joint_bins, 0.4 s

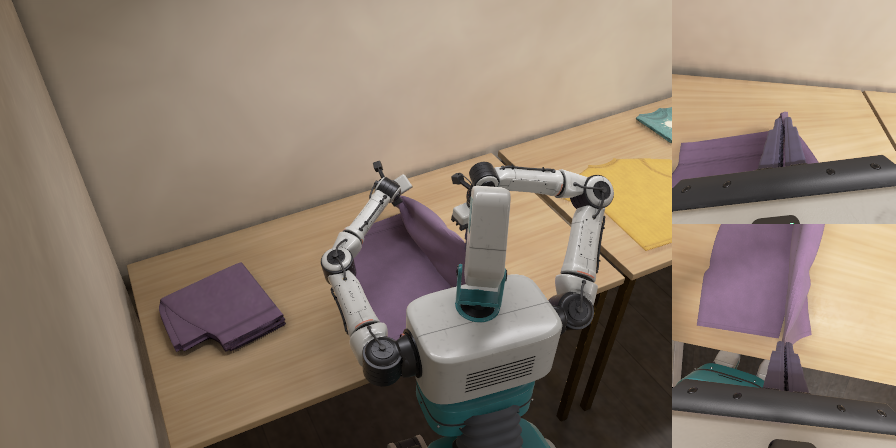R joints 128 33 -82 108 125 -104 70, 336 -111 1032, 9 1 -100, 20 -98 1, 2. L joints 94 7 -82 55 67 -55 66, 746 -33 929, 68 -32 -66, 2 -89 45, 4. Torso joints 207. Base. Camera -835 524 2278, 73 -16 -66, -27 -96 -6

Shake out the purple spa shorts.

126 106 124 126 126 138 142 0 122 144 133 142 132 131 129 0 128 128 128 128
